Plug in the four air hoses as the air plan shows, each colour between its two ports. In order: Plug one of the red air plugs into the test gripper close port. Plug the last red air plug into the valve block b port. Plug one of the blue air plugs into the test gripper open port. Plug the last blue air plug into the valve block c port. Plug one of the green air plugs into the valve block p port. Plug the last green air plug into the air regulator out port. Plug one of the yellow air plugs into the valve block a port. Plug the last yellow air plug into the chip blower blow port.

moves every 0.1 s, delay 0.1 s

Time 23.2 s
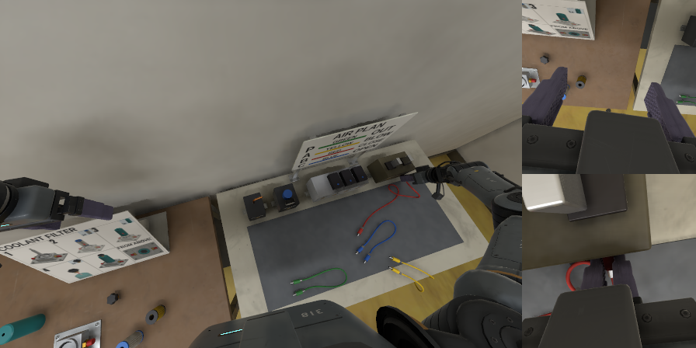C568 R675706325491596526596501529017e636592261 L406598260500600500598500520094e381514190 E489569

R500500500
hold
R500498499
R502488492
R502477484500498500500
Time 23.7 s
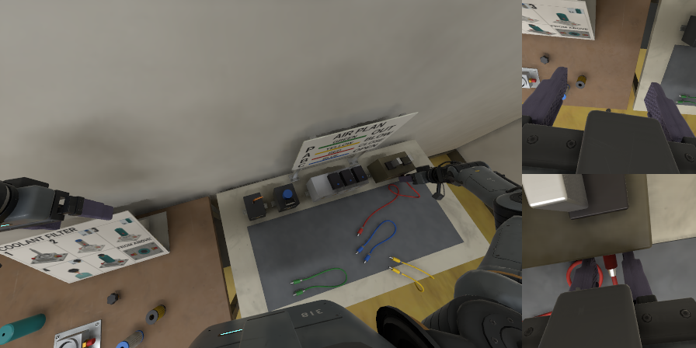C568 R676704323491596526596501530032e638589260 L406598260500600500598500520094e381514190 E489569

R491476474500490500500
R477482469500481500500
R471490471500475501500
R471496475500471501500
R472499477501470501500
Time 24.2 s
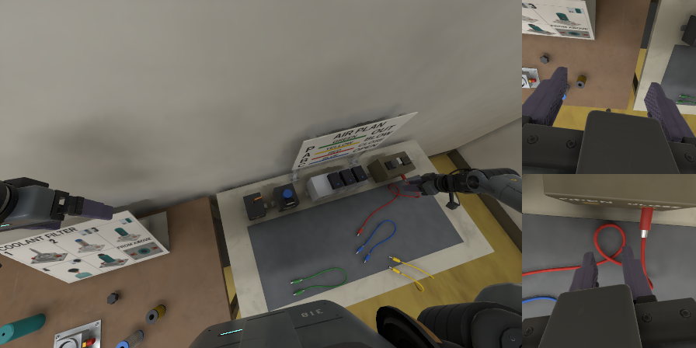C568 R665695308483596521578500562032e647577244 L406598260500600500598500520094e381514190 E489569

R472500477501470501500
R473500476500471501500
R473500477500471501500
R472501476500470501500
R472501476500471501500
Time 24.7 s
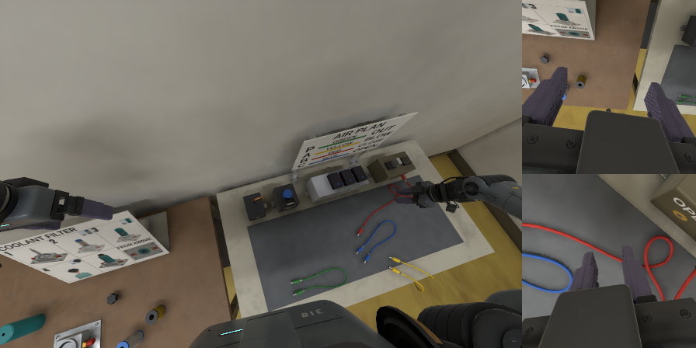C568 R649696294472596508527500596032e649574238 L406598260500600500598500520094e381514190 E489569

R473500477500471501500
R474500477499471501500
R474500476499471501500
R474500476500471501500
R474501476500471501500
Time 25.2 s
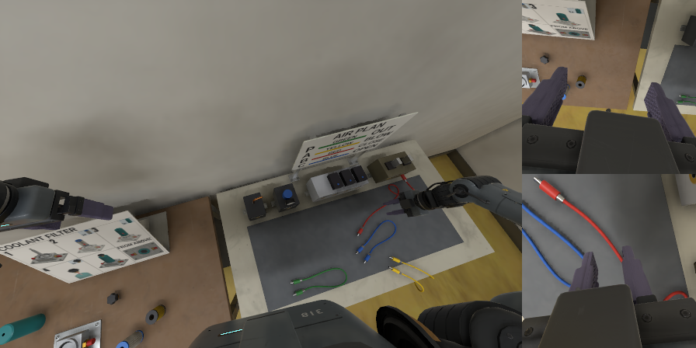C568 R635695282471595492477501597032e649573236 L406598260500600500598500520094e381514190 E489569

R474503477499471501500
R474505478499470501500
R475508477500471501500
R477511477500475501500
R479514479499479500500
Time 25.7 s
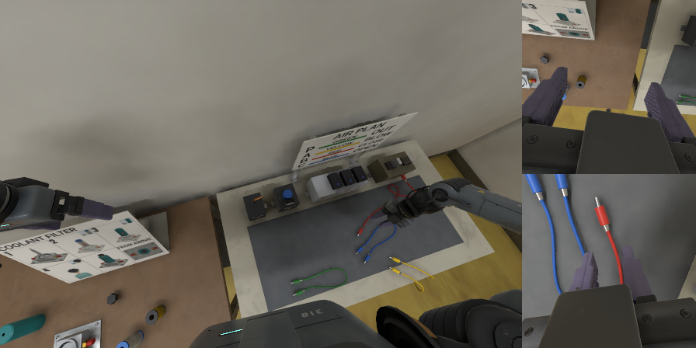C568 R622699269478595477429500571032e648575239 L406598260500600500598500520094e381514190 E489569

R482513483499487500500
R486511487500494500500
R494506492500498500500
hold
hold
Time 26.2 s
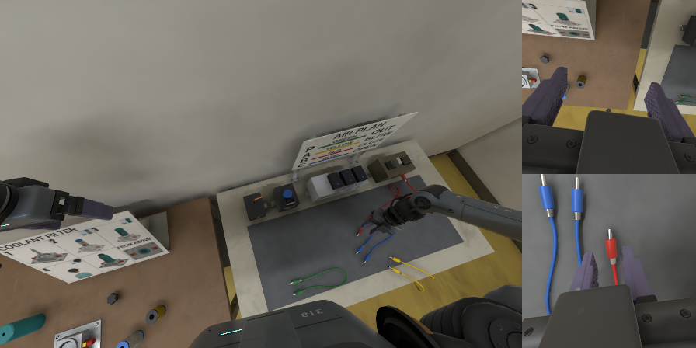C568 R616704263481595474421501561032e647577242 L406598260500600500598500520094e381514190 E489569

R500500500
hold
hold
R499500501
R499500502
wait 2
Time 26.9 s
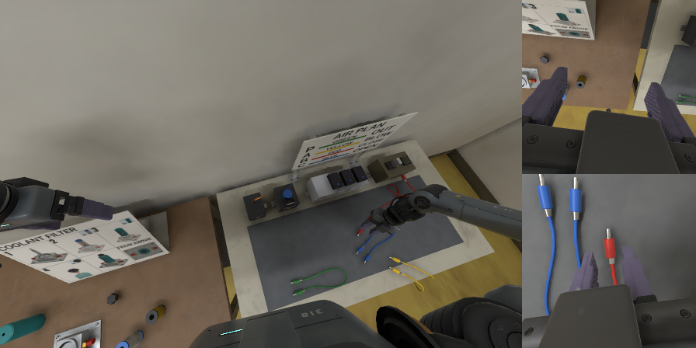C568 R616704263481595474421501561032e647577242 L406598260500600500598500520094e381514190 E489569

hold
R499510499500502500500
R500520499499504501500
R500522499499504501500
R500519500
R500516500500501500500
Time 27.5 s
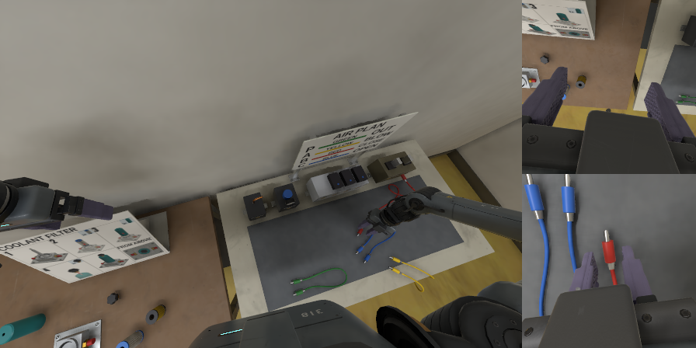C568 R615713263479594474424501565032e645582247 L406598260500600500598500520094e381514190 E489569

R500512500
R500506500
hold
hold
R500501500500500500468
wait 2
